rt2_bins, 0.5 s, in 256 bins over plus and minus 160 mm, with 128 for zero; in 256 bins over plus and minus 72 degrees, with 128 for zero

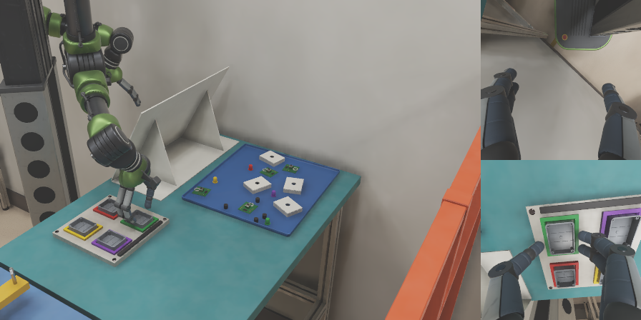R 173 -393 911, -1 -1 -100, -66 -75 1, 52, tips 0 -35 145, 12 34 147, -12 34 147. L 99 220 945, 12 -1 -99, -99 9 -12, 126, tips 0 75 145, 12 -74 147, -12 -74 147. Base. Camera 248 -1503 1695, 15 85 -50, 99 -17 1

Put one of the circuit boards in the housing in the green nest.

0 130 125 130 128 128 128 154 128 130 128 128 124 127 128 124 127 128 128 128 128 128 128 0 128 128 128 128 128 128 128 128 128 128 128 128
